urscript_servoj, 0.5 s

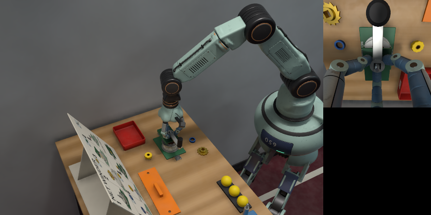R joints 38 27 98 9 48 9, 385 -311 87, 0 1 -100, 61 -79 -1, 20, tips 0 -18 147, 16 9 146, -15 8 146. Torso joints 221. Base. Camera 1207 342 1118, -58 -49 -65, -65 76 0
servoj([0.6618, 0.4788, 1.7098, 0.1543, 0.8291, 0.1538])
rq_move(219)
set_thumb([0.000, -0.018, 0.147])
set_index([0.016, 0.009, 0.146])
set_middle([-0.015, 0.008, 0.146])
set_torso([0.221])
set_base([0.000, 0.000, 0.0000])

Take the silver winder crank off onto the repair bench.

servoj([0.5924, 0.3436, 1.7586, 0.1327, 0.9035, 0.2465])
rq_move(246)
set_thumb([0.000, -0.004, 0.140])
set_index([0.001, 0.000, 0.137])
set_middle([0.000, 0.000, 0.138])
